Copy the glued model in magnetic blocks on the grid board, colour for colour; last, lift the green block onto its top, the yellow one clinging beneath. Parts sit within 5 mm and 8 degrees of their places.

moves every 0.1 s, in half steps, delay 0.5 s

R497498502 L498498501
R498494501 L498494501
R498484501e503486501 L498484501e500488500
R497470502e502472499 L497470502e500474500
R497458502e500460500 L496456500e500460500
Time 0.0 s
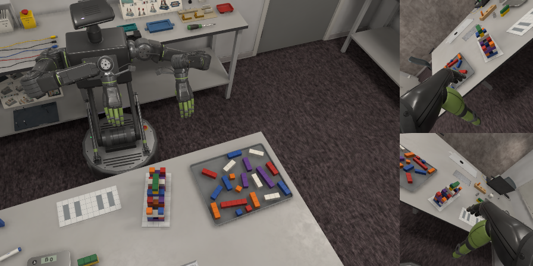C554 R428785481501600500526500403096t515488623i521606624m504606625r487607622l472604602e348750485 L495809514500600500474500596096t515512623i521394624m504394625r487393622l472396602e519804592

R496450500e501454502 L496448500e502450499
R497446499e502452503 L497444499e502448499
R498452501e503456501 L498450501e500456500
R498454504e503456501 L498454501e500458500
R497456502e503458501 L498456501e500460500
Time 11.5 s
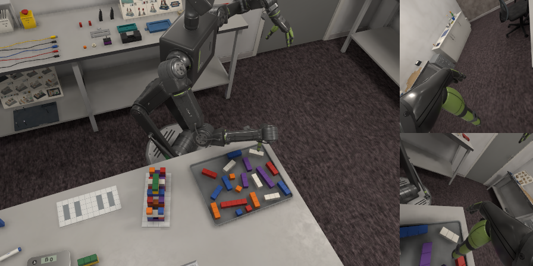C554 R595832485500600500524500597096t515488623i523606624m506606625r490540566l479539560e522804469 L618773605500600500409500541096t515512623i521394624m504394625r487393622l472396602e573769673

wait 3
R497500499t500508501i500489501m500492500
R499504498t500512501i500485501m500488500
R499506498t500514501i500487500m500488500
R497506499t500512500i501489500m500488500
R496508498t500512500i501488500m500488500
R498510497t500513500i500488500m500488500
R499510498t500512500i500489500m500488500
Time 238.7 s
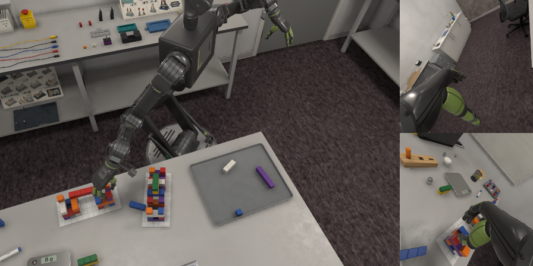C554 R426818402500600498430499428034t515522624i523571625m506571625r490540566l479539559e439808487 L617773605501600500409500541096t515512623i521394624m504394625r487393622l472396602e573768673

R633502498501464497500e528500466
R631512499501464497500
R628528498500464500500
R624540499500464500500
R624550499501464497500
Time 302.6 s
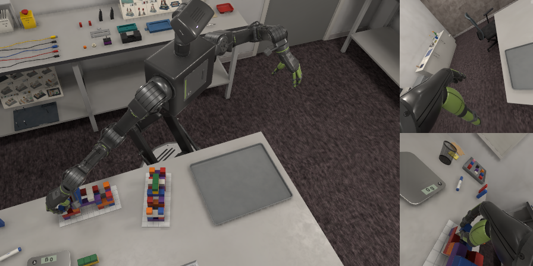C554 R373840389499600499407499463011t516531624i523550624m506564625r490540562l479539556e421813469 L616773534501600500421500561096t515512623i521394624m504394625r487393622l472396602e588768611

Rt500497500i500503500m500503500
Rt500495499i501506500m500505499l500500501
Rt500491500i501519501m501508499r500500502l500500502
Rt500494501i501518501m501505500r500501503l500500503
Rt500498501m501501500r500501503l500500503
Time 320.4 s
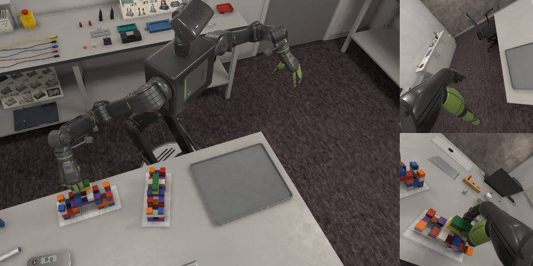C554 R394814407501600499534499406019t516530624i524564626m507564625r490542556l478541551e408798491 L616773534501600500421500561096t515512623i521394624m504394625r487393622l472396602e588768611

R502510499
hold
hold
hold
Rt502515495i499492497m499492497
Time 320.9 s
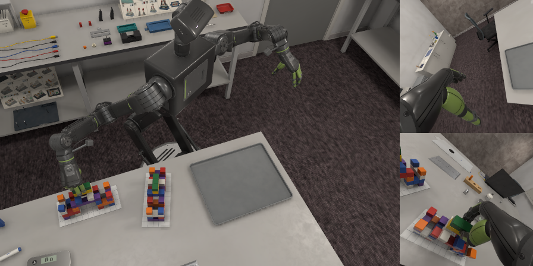C554 R394821407502600496535496406019t516530624i524564626m507564625r490542556l478541551e411801492 L616773534501600500421500561096t515512623i521394624m504394625r487393622l472396602e588768611

Rt499500500i500499500m500499500
Rt500498500i500502500m500502500
Rt500497500i500504500m500504500
Rt500492500i500509500m500509500r500499502l500499501
Ri500507500r500497503l500499504
Rt500495500i500504500m499503500r500499506l500499503
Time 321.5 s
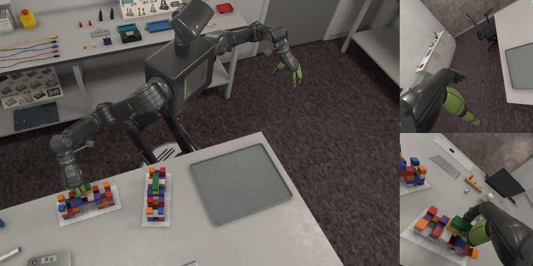C554 R394822407502600496535496406020t516530624i524564625m507564625r490542556l478541551e411802492 L616773534501600500421500561096t515512623i521394624m504394625r487393622l472396602e588768611

Rt500499500r500500504l501499505
R501488497r500499503l501499504
R501468497i500499500r500500502l501499504
R509446499r500500502l500500502
R524430504r500500502
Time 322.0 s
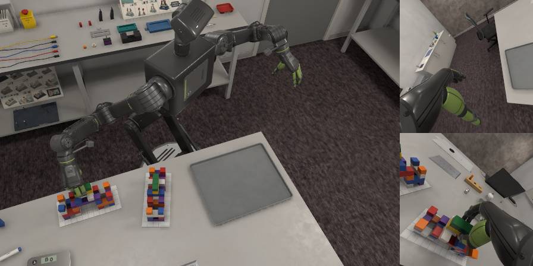C554 R394822407502600496535496406036t515522624i524573626m507573625r490541558l478541553e411802492 L616773534501600500421500561096t515512623i521394624m504394625r487393622l472396602e588768611

R545432508r500500502
R569452514
R583472517
R588484516e520516509
R577490514
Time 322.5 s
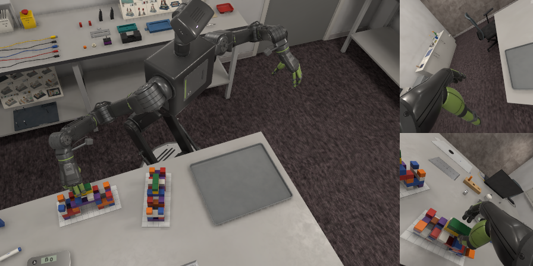C554 R395816407502600496535496406037t515521624i524573626m506573625r490540564l479539559e409800492 L616773534501600500421500561096t515512623i521394624m504394625r487393622l472396602e588768611

R558492511
R536496506
R517498501
hold
hold
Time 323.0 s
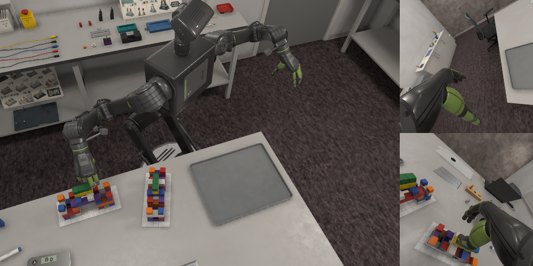C554 R413804410501600496535496406037t515521624i524572626m506573625r490540566l479539559e410799494 L616773534501600500420500561096t515512623i521394624m504394625r487393622l472396602e588768611

hold
R487502480
R473506460
R459508441
R447510425501502502500
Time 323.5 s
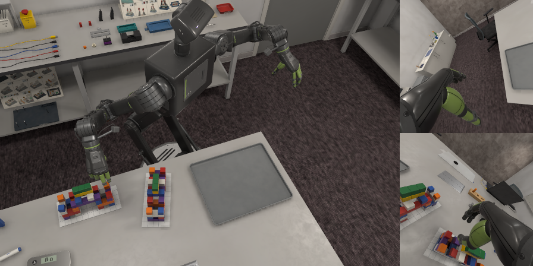C554 R421803412502600496535496406037t515521624i524572626m506573625r490540566l479539559e411801495 L616773534501600500421500561096t515512623i521394624m504394625r487393622l472396602e588768611

R439512413501504502500
R436512408501504502500
R435512406501504502500
R436510408502504503500
R439510413501504502500
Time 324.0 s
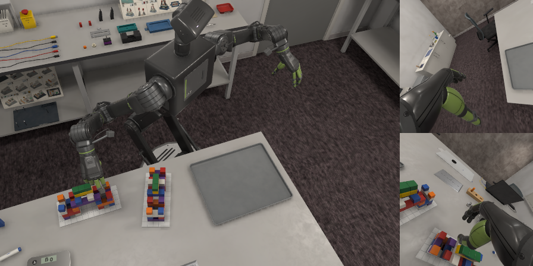C554 R416804405502600496535496406037t515521624i524572626m506573625r490540566l479539559e408799489 L616773534501600500421500561096t515512623i521394624m504394625r487393622l472396602e588768611

R446510423499504503500
R461514444
R477518467
R491512485
hold
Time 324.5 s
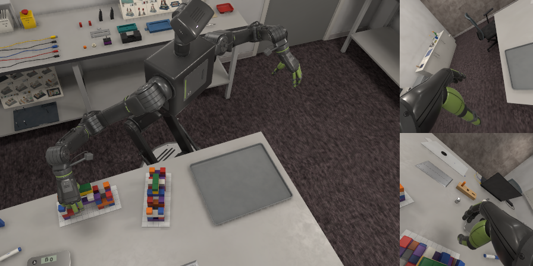C554 R399808381501600499532498405037t515521624i524572626m506573625r490540566l479539559e400793469 L616773534501600500421500561096t515512623i521394624m504394625r487393622l472396602e588768611

hold
hold
hold
hold
hold
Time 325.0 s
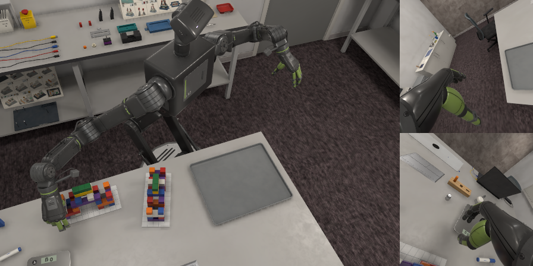C554 R389812368501600499531499405037t515521624i524572626m506573625r490540566l479539559e399789458 L616773534501600500421500561096t515512623i521394624m504394625r487393622l472396602e588768611

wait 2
R514498519t500488500i500512500m500512500
R530498540500500504500t500486500i500514500m500514500
R547498565501500509500
R560498583501498513500
R568500592501496516500e522530585
R570502595500496519500e527528586
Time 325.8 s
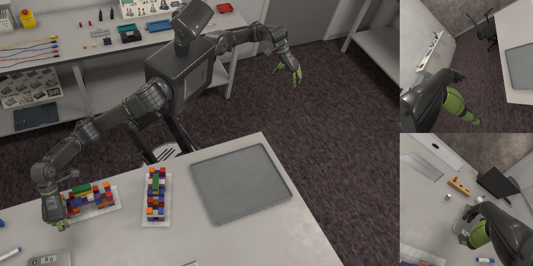C554 R390812369500600498531498405038t515520624i524573626m506573625r490540566l479539559e399789458 L616773534501600500421500561096t515512623i521394624m504394625r487393622l472396602e588768611

R570514591502498518500
R561532580502498518500
R539564549501498516500
R518588517501498513500
R506580501502498508500
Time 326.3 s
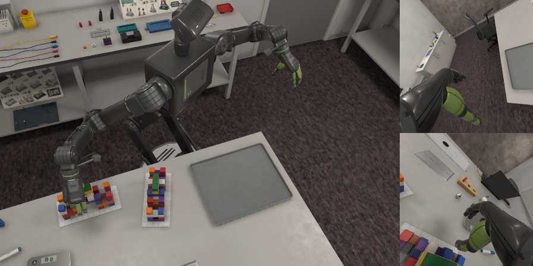C554 R403812389489599498532502405065t515507624i524586626m506587625r490540566l479539559e402796476 L616773534501600500420500561096t515512623i521394624m504394625r487393622l472396602e588768611

R501558497
R501530497
hold
hold
hold
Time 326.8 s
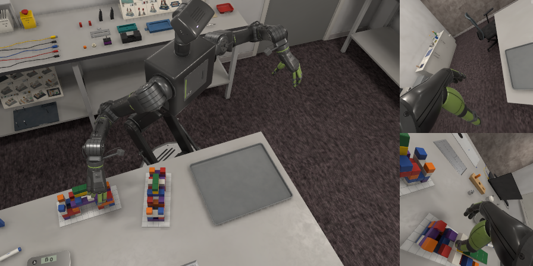C554 R413827403474596498532507406065t515507624i524586626m506587625r490540566l479539559e413803495 L616773534501600500420501561096t515512623i521394624m504394625r487393622l472396602e588768611

R501500497
R499504498498500501500
R495516496
R492528498
R492528498500498500500
R493522497
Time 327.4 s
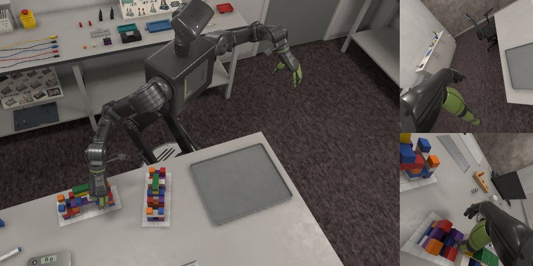C554 R413832403473596499533508406065t515507624i524586626m506587625r490540566l479539559e416805497 L616773534501600500421500561096t515512623i521394624m504394625r487393622l472396602e588768611

R496516498
R497512499e512508500
R499506498e509506499
hold
hold
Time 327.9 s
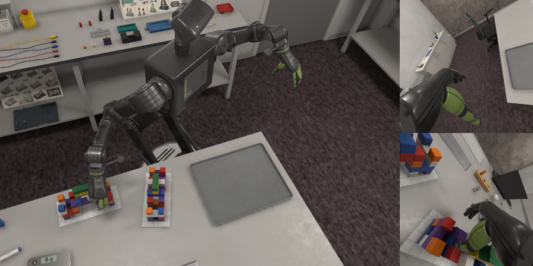C554 R411837403473596498533507406065t515507624i524586626m506587625r490540566l479539559e418805498 L616773534501600500421500561096t515512623i521394624m504394625r487393622l472396602e588768611

hold
hold
R499500498
hold
hold
R501500497
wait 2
R502500496
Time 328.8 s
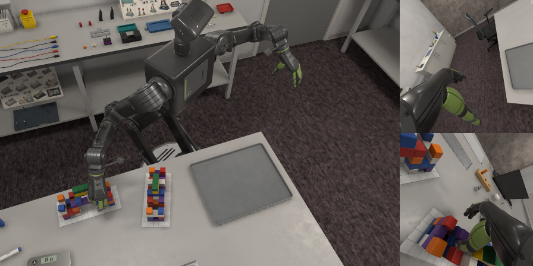C554 R410840402473596498533507406065t515507624i524586626m506587625r490540566l479539559e419806498 L616773534501600500421500561096t515512623i521394624m504394625r487393622l472396602e588768611

R501500494
R503500493
R503498493
R503498493
R503498493
R501500494
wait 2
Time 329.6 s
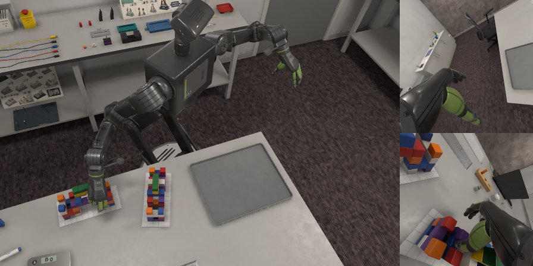C554 R411840402473596498533507406065t515506624i524586626m506587625r490540566l479539559e419807497 L616773534501600500421500561096t515512623i521394624m504394625r487393622l472396602e588768611

hold
hold
R502500496t499501500
R503500493
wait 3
R499498503
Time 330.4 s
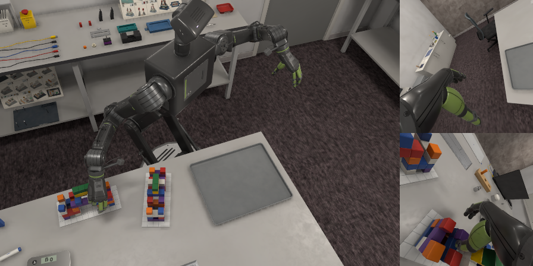C554 R411840401473596498533507406065t515506624i524586626m506587625r490540566l479539559e419807496 L616773534501600500421500561096t515512623i521394624m504394625r487393622l472396602e588768611

R499498506
R502490503t501500500
R506480501
R509464499
R512456500
R511468498
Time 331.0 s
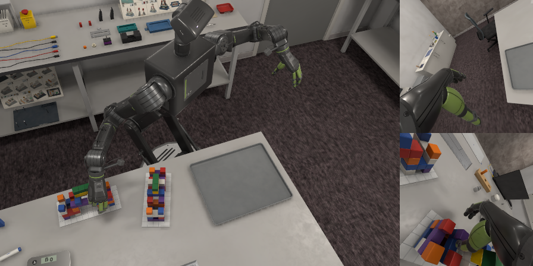C554 R411840400473596498533507406065t514507624i524586626m506587625r490540566l479539559e419807496 L616773534501600500421500561096t515512623i521394624m504394625r487393622l472396602e588768611

hold
hold
hold
R501482497t500512500i500489500m500488500
R499460498500502500500
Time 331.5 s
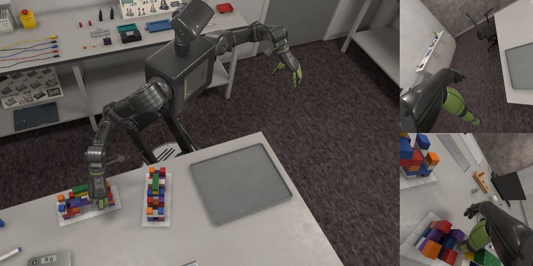C554 R413833401473596497533507406065t515507624i524586626m506587625r490540566l479539559e417805496 L616773534501600500421500561096t515512623i521394624m504394625r487393622l472396602e588768611

R494436499500504496500t500511500i500488500m500488500
R486422497501506490500t500503500i500498500m500498500
R462428488503508489500t501514497i499492498m500493498r500501498l500500499e463476466
R434448480502510487500t500503500i500497500m500498500r500500501l501500500
R410472476501510486500t500507499i500494499m500495499r499500500
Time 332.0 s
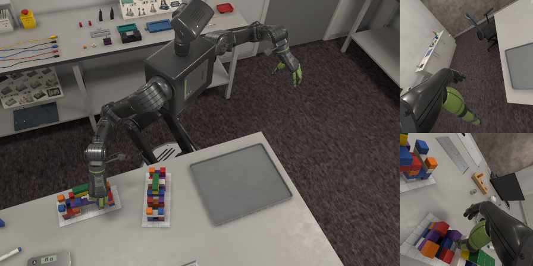C554 R413829401473596497533507406052t515513625i524580626m506580625r490540566l479539559e416805495 L616773534501600500421500561096t515512623i521394624m504394625r487393622l472396602e588768611

R399488473499510487500t501515496i499491498m500491497r499500498l500500498
R394496473499510487500t499497501i500502501m500501501r500500501l500500501
R397502474499510487500i500505501
R408524477500510488500i501506501m500506502r500500502l500500501
R425546481498510489500
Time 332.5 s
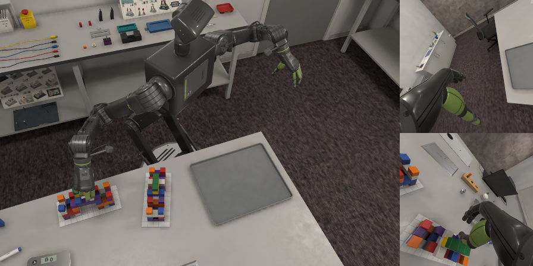C554 R403812399482598499527504404030t516525624i524570625m506570625r490540565l479539559e407799488 L616773534500600500421500561096t515512623i521394624m504394625r487393622l472396602e588768611

R453568489499508491500
R481576495499506494500
R496566498
R500546500
R503522501500500500500
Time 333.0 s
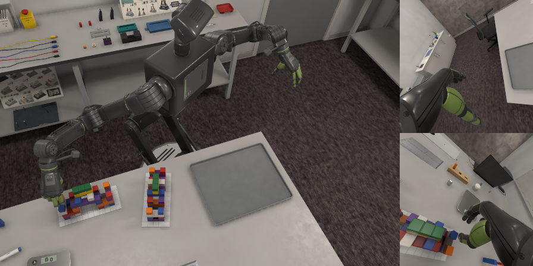C554 R379814393495600500520501402032t515524625i523570625m506571625r490540566l479539560e401793480 L616773534501600500421501561096t515512623i521394624m504394625r487393622l472396602e588768611

R503506501
hold
hold
hold
hold
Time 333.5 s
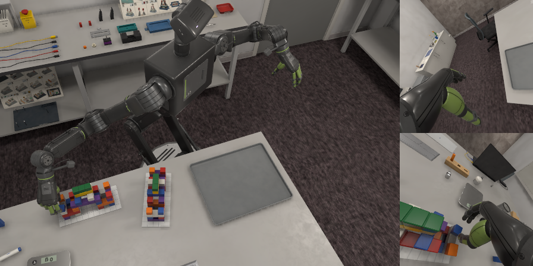C554 R372831391500600499515499401034t514523625i524571625m506571625r490540566l478539559e404797477 L616773534501600500421500561096t515512623i521394624m504394625r487393622l472396602e588768611

R503518501
R503536501
R503540501
R502528499499500503500
R502516499
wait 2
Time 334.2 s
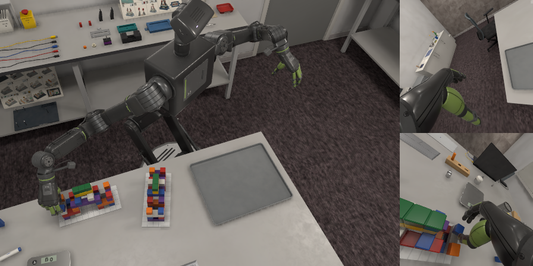C554 R372834392501600499515499401034t514523625i524571625m506571625r490540566l478539559e405798477 L616773534501600500421500561096t515512623i521394624m504394625r487393622l472396602e588768611

hold
hold
hold
R501498502
hold
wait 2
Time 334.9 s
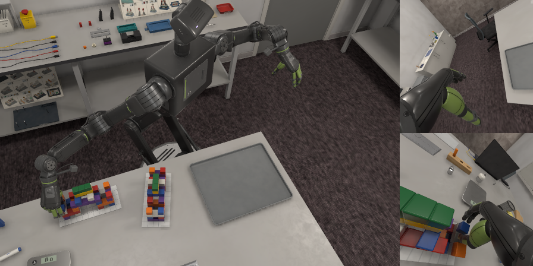C554 R372840391500600499515499401034t514523625i524571625m506571625r490540566l478539559e407800477 L616773534501600500421500561096t515512623i521394624m504394625r487393622l472396602e588768611

Rt501507500i500495500m500495500
hold
Rt500506500i500495500m500495500
Rt500505500i500495500m500495500
Rt500501500i499500500m500499500
Rt501512496i499495498m500495497r500500499l501500499
Rt502524491i498490496m500490495r500500497l501500497
Rt503531487i498485495m499486494
